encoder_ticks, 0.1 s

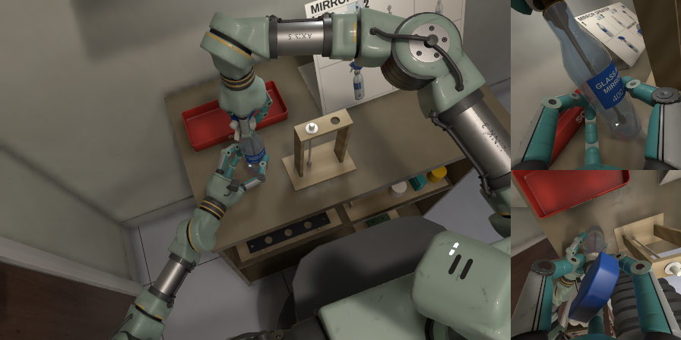R joints 112 -9 -98 62 -101 109 -8, 503 121 222, 0 0 -100, -74 -67 0, 27, tips 0 -25 146, 19 10 146, -16 10 145. L joints 21 54 -46 117 -106 -1 -112, 513 138 87, 68 -74 0, -74 -68 0, 40, tips 0 48 146, 5 -16 140, -9 -16 140. Torso joints 356. Base. Camera 83 176 883, 42 -5 -90, -32 -94 -10
3317,1951,932,2755,895,3293,1958,27,0,-25,146,19,10,146,-16,10,145,2291,2661,1528,3374,842,2039,776,40,0,48,146,5,-16,140,-9,-16,140,356,0,0,2048

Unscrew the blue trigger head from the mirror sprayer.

3337,1945,932,2733,904,3313,1934,12,0,4,129,-14,-13,119,16,-10,120,2290,2661,1528,3374,841,2039,775,25,0,10,135,-9,5,126,4,2,129,356,0,0,2048
